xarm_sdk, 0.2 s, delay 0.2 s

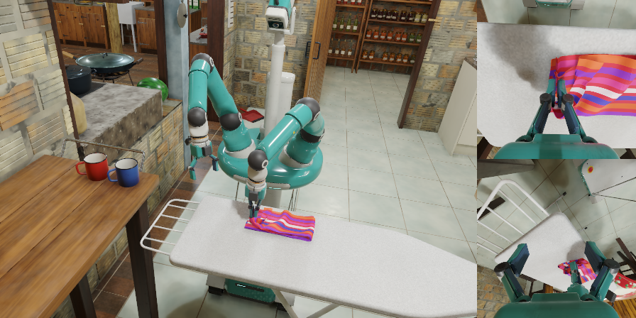R 481 -185 986, 12 17 -98, -82 58 0, 96. L 552 33 899, -1 0 -100, 0 100 0, 2. Camera 1598 198 1737, -85 -19 -50, -24 97 5
right.set_servo_cartesian([481.3, -184.6, 985.6, 180.0, 12.1, -125.1])
right.set_gripper_position(847)
left.set_servo_cartesian([551.9, 33.0, 899.4, 179.8, -0.3, 179.9])
left.set_gripper_position(21)

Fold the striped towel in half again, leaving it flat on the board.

right.set_servo_cartesian([481.2, -184.7, 985.6, 180.0, 12.1, -125.1])
left.set_servo_cartesian([546.6, 31.9, 903.7, 179.8, -0.3, 180.0])
left.set_gripper_position(0)
